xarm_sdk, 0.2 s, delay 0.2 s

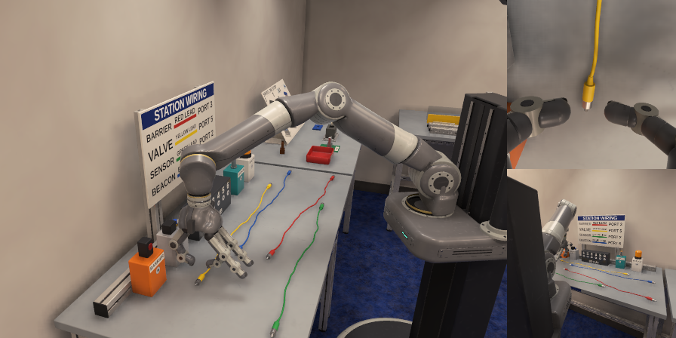R 742 128 46, 1 11 -99, -93 35 3, 31, tips 0 -32 157, 30 122 159, 0 22 160, -30 122 159. Base. Camera 694 1021 699, -9 -92 -39, -100 10 1
arm.set_servo_cartesian([742.4, 127.7, 46.2, 178.0, 6.1, -110.9])
arm.set_gripper_position(173)
arm.move_thumb(0.0, -31.8, 157.2)
arm.move_index(30.3, 122.2, 159.3)
arm.move_middle(0.0, 22.4, 160.1)
arm.move_ring(-30.3, 122.2, 159.3)
base.move(0.0, 0.0, 0.0)

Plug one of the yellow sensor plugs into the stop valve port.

arm.set_servo_cartesian([742.4, 127.7, 40.2, 178.0, 6.1, -110.5])
arm.set_gripper_position(113)
arm.move_thumb(0.0, -23.9, 155.8)
arm.move_index(30.3, 123.2, 158.3)
arm.move_middle(0.0, 15.2, 157.1)
arm.move_ring(-30.3, 123.2, 158.3)
base.move(0.2, 0.0, 0.0)
